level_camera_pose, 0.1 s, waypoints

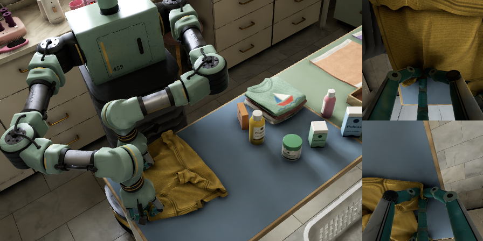R -206 870 530, 4 100 4, -96 3 27, 8, tips 0 -14 144, 9 5 143, -9 5 143. L -237 870 698, 4 100 3, 89 -3 -45, 5, tips 0 12 143, 9 -5 142, -8 -4 142. Base. Camera 1704, -9 70 71, 99 12 0
R448718383504600504404503527008t500500500i500500500m500500500 L441717424504600503589497455005t500500500i500500500m500500500 B500500500

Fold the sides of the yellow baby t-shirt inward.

R448718383504600504404503527000t500515492i482490487m518490488 L441718425504600503589497455000t500490495i488507493m512506493
